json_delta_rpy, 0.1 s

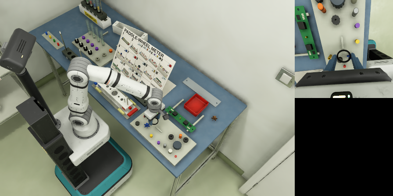R 325 -326 73, 0 -1 -100, -100 0 0, 46. Base. Camera -207 -819 1356, 39 40 -83, 72 -69 0

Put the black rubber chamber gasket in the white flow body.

{"arm": {"position": {"x": -1.9, "y": 19.6, "z": 11.7}, "grip": 0.38}}
